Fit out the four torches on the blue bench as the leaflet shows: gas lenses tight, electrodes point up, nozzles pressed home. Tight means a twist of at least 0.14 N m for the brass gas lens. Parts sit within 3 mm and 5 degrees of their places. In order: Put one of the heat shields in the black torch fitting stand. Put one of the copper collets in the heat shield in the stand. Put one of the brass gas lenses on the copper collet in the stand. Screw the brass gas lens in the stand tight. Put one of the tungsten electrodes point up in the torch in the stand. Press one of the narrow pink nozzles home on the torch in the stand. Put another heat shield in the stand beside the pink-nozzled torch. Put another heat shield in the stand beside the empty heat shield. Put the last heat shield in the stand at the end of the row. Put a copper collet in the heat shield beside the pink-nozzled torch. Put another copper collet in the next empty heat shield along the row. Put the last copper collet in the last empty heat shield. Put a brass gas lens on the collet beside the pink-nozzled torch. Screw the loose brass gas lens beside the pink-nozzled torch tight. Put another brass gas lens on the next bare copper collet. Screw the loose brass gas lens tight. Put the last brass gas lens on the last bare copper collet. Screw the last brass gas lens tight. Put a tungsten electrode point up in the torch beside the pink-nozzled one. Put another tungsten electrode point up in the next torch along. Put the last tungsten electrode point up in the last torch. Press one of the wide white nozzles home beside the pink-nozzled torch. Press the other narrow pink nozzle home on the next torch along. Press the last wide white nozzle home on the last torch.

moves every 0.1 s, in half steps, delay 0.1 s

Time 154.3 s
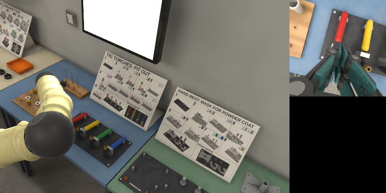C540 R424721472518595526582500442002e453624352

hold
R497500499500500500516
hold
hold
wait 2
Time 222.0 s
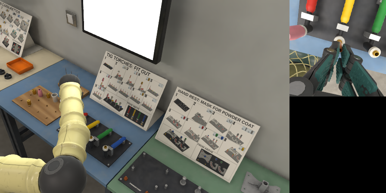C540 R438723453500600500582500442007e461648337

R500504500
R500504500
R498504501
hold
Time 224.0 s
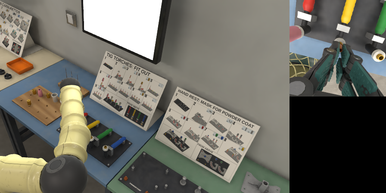C540 R438728453500600500582500442007e462649337

R500504500
R500504500
R500504500
R500504500
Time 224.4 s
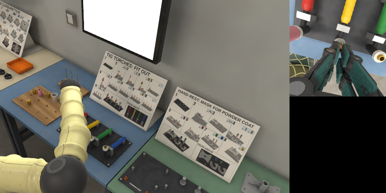C540 R438729453500600500582500442007e462650337

R500504500
hold
hold
hold
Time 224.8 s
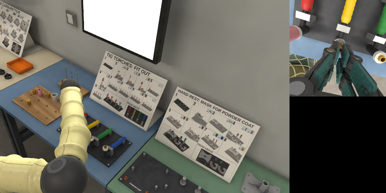C540 R438729453500600500582500442007e462650337

R500500500500500500520
hold
hold
hold
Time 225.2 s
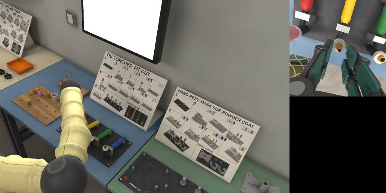C540 R439730453500600500582500442027e462650337

hold
hold
R498488501e501504497
R497474503
R497460508
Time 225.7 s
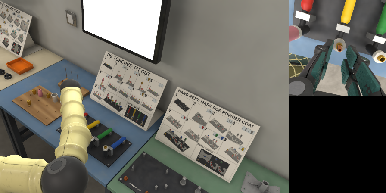C540 R438729453500600500582500442027e462650337

R493452516
R485462538
R478476564e495448571
R471486582
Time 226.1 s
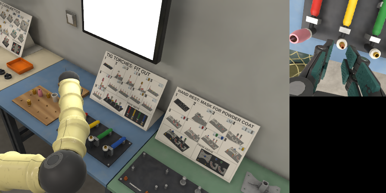C540 R437720457500600500582500442027e461644341

R470492584
R470494584e494460595
R471496586
R473500585
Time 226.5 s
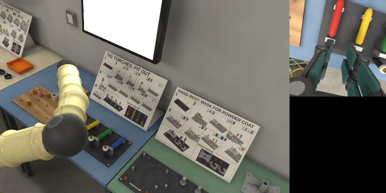C540 R431718475500600499582500442027e459633362

R470500582e488478590
R468502583
R468508585502500499503
R468510585e483494588
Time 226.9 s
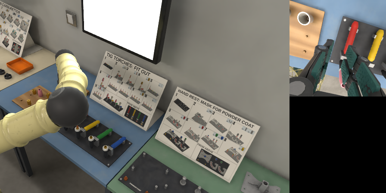C540 R424718494500600499582500442027e456627383

R468510585502500499496
R470512584
R468512585503500501497e477504586
R468510585
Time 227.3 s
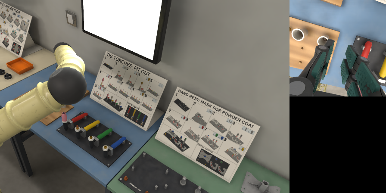C540 R417720512500600499582499442026e451625404

R470510584e474508583
R470510582
R470510582e470514578
R470512582
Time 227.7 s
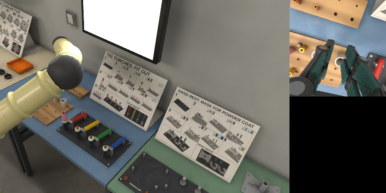C540 R411722531500600500582500442025e445626422

R473520579
R480536564e478528564
R486554546
R496560527
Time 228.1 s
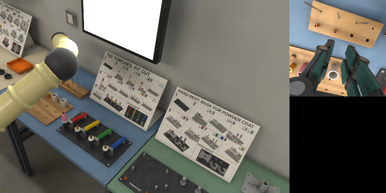C540 R404727548500600499582500442025e438631439

R499558515e500530523
R500548506
R501542502
R499530498
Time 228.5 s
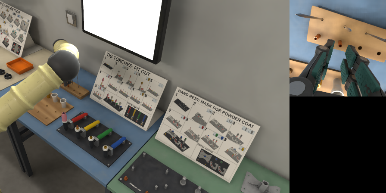C540 R404740552500600500582500442025e437638445

R497522499
R500510500
hold
hold
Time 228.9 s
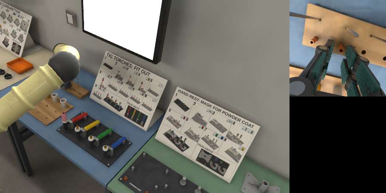C540 R403745552500600500582500442025e437639446

hold
R498500501500500500495
R500500500e504506500
hold
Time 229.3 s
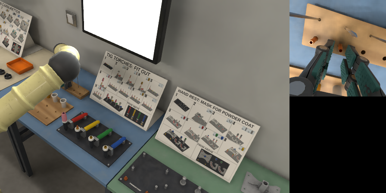C540 R404745552500600500582500442020e437639446

hold
hold
R497498499500500500480
hold
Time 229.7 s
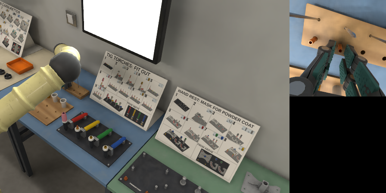C540 R404745552500600500582500442020e438640446

R500500500
hold
hold
hold
R500490500
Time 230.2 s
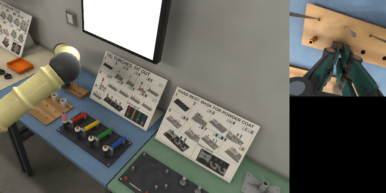C540 R404745552500600500582500442007e438640446

R500480500
R498474501
R498470501
R500468500e499490492
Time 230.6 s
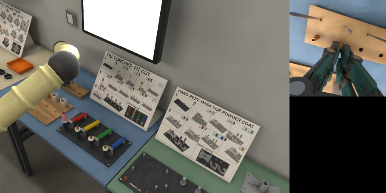C540 R404740552500600500582500442007e437638445

R501464497
R503454490
R507444478e506472470
R513452450
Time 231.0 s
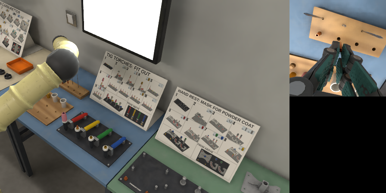C540 R404731550500600501582501442007e437634442

R522464425e530472428
R524474413
R526476411e533482414
R524478412
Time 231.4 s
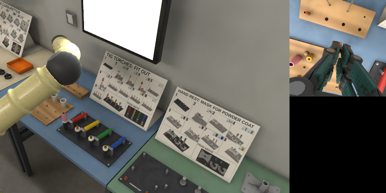C540 R409724534500600501582501442007e443628427

R526478411e529486414
R526476411
R526476411e526494411
R526476411
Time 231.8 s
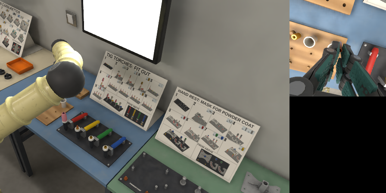C540 R414718515500600501582501442007e449624408

R526476413e520500409
R526478413
R529482414e518512407
R539488417
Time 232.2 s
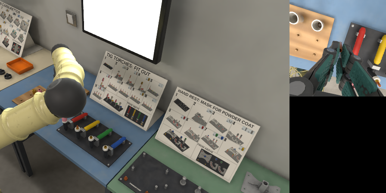C540 R420714495500600501582501442007e454624386

R548494419e518528407
R553498420
R554500423e514540409
R554500423
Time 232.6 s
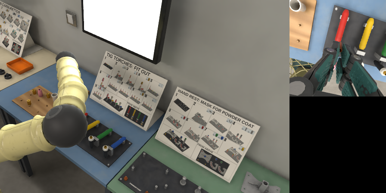C540 R431712478499600501582501442007e458630365

R553500422e510548410
R552498422
R551500422
R553500422e503566413
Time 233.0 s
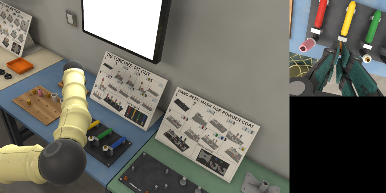C540 R443712461499600501582501442007e460641344

R552500422
R547506428
R542514441
R526526462
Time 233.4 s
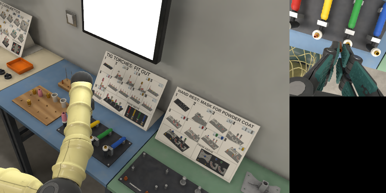C540 R453713444499600501582502442007e460656325

R514536482
R506534493
R501524497
R499512498
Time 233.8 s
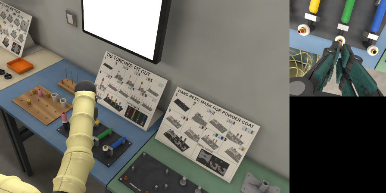C540 R456720440499600500582501442007e460664320

hold
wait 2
R499500503
R499502503
R501502502
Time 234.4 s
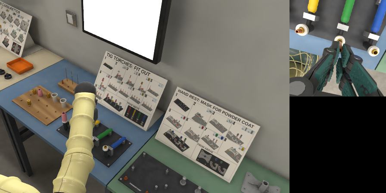C540 R457721440500600500582500442007e460664320

R500502500
R500504500
R498504501
R498504501
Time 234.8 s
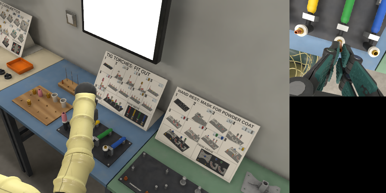C540 R457722440500600500582500442007e460664320

R498504501
R498504501
R500504500
R500504500
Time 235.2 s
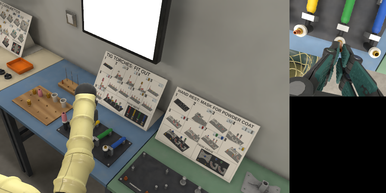C540 R457723440500600500582500442007e461665320

R500504500e503508501
R499504503
R499504503
R500504500
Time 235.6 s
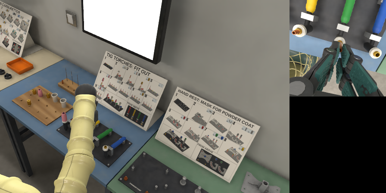C540 R457724440500600500582500442007e461666320

R500504500
R500504500
R501504502
R501504502
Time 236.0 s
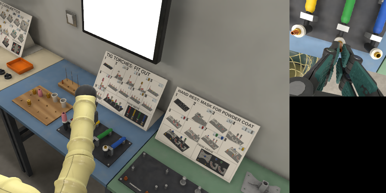C540 R457725440500600500582501442007e461666320

R498504501
R498506501
R500504500
R501502502
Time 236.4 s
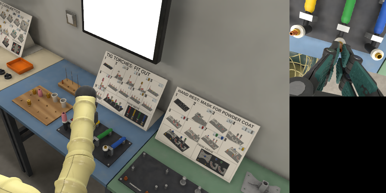C540 R457726440500600500582500442007e461666320

R499504503
hold
R500504500
R500506500
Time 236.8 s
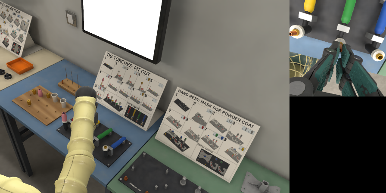C540 R457727440500600500582500442007e461666320

hold
R498504501
R498504501
R498504501
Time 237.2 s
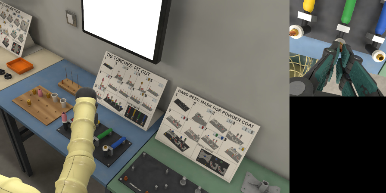C540 R457728440500600500582500442007e461667320

R498504501
R500504500
R500504500
hold
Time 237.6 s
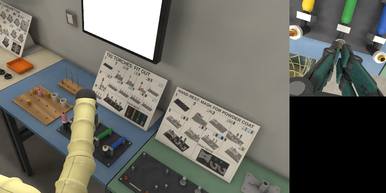C540 R457729440500600500582500442007e461667320

R498504501
hold
hold
R499502503500500500520
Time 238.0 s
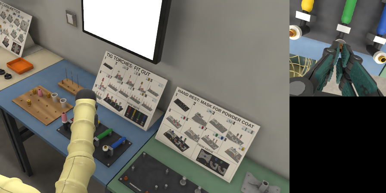C540 R457730440500600500582500442007e461667320

hold
hold
hold
hold
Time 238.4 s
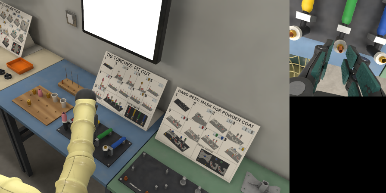C540 R457730441500600500582500442027e461667320

hold
R500486500
R500474500
R496460506
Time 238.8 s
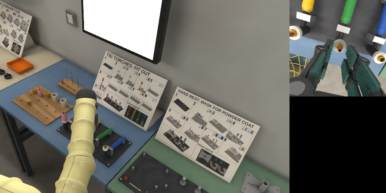C540 R457728440500600501582500442027e461667320

R491452514
R483458539
R475472563e504430567
R470486578
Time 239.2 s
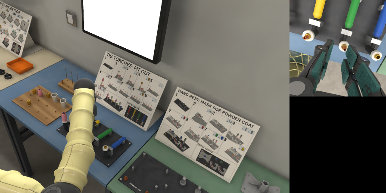C540 R454719446500600500582500442027e461659324

R468492583
R466492584e502438594
R466494584
R466498584
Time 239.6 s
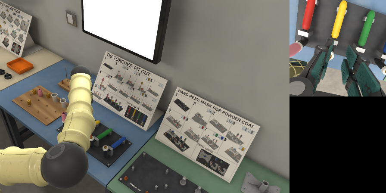C540 R447717464500600500582500442027e462644344

R463500583e495460592
R459500582
R456504579e490472590
R455504577
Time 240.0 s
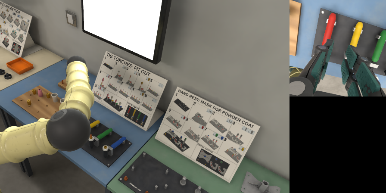C540 R439718482500600500582500442027e460633365

R452506576e487480589
R451504579
R452508576500500500503e483486588
R452506576502500499503
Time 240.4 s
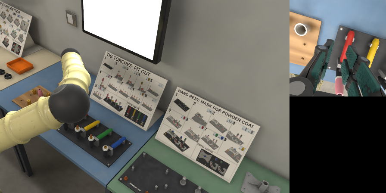C540 R429719499500600499582500442027e457628385

R453508578502502499496e477492584
R452508576
R453508578
R454508576e475502580
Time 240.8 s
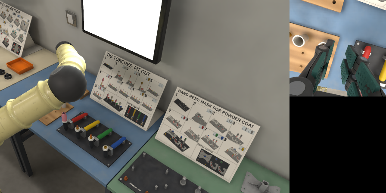C540 R418721516500600499581499442025e451626404

R454506576
R454508576
R452508576e466510578
R452508576
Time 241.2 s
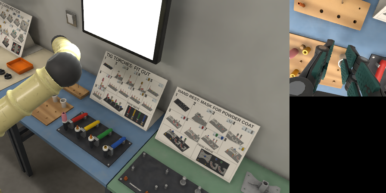C540 R408722533500600499581499442025e444626423

R454508576
R454510576e462516573
R455514573
R467534560
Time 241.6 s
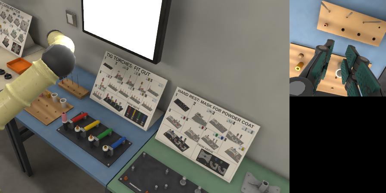C540 R398724550500600499581499442025e435629440

R480552544e485534549
R491560527
R499558513
R500548504
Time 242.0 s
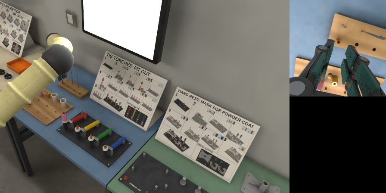C540 R394736559500600499581499442025e430635452

R499538503e507522508
R500530500
R502524499
hold
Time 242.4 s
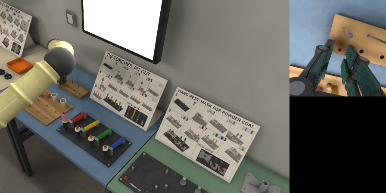C540 R394744559500600500581500442025e431640454

hold
R500500500
hold
hold
